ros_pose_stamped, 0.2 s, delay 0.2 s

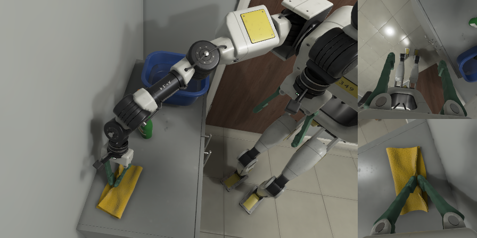R 843 -307 27, 30 22 -93, 54 -84 -2, 3. L 430 -57 373, 0 0 -100, 0 -100 0, 124. Camera 925 15 861, -45 -40 -80, -78 62 12
right_pose: {position: {x: 0.8428, y: -0.3072, z: 0.0266}, orientation: {x: -0.943, y: -0.274, z: -0.179, w: 0.064}}
right_gripper: {position: 0.0033}
left_pose: {position: {x: 0.4300, y: -0.0573, z: 0.3726}, orientation: {x: 1.000, y: 0.000, z: 0.000, w: 0.000}}
left_gripper: {position: 0.1240}

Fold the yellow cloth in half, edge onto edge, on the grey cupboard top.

right_pose: {position: {x: 0.8437, y: -0.3071, z: 0.0273}, orientation: {x: -0.943, y: -0.274, z: -0.180, w: 0.063}}
right_gripper: {position: 0.0050}
left_pose: {position: {x: 0.4300, y: -0.0571, z: 0.3727}, orientation: {x: 1.000, y: 0.000, z: 0.000, w: 0.000}}
